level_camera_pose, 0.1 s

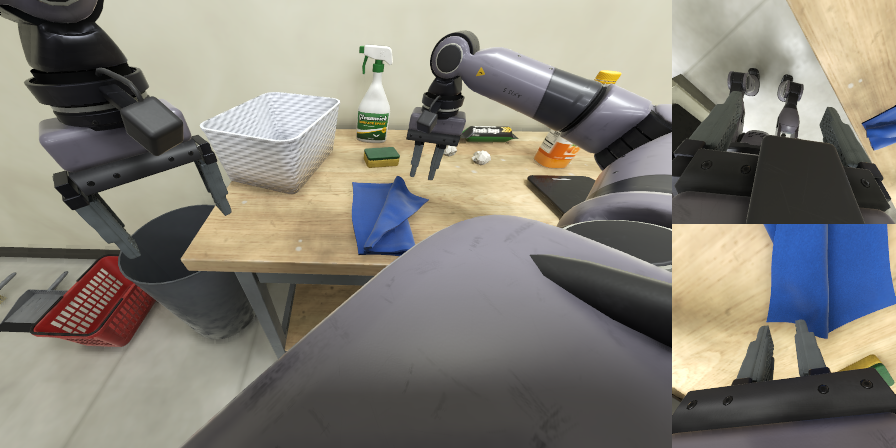R 192 268 459, 1 100 -1, -93 1 36, 28. L -188 189 207, 0 100 0, 73 0 68, 94. Camera 352, 0 68 73, 100 0 0
R548567365501600499407501536028 L453547302500600500573500568094

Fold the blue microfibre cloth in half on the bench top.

R548567365501600499407502537028
